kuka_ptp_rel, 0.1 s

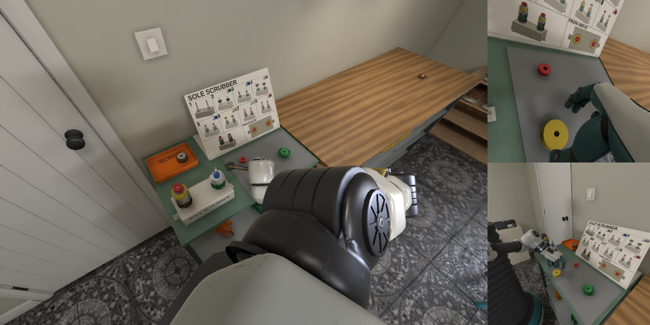R joints -41 46 116 -4 -72 101, 229 -479 64, 0 0 -100, 38 -92 0, 67, tips 15 6 125, 23 87 126, 6 88 126, -10 40 66, -21 39 60. Torso joints 455. Base. Head -57 52. Camera 28 -69 750, 33 -51 -79, -84 -54 0

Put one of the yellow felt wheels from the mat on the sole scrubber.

PTP_REL {A1 -0.04, A2 -0.10, A3 0.01, A4 -0.10, A5 0.02, A6 -0.01}
GRIP(67.3)
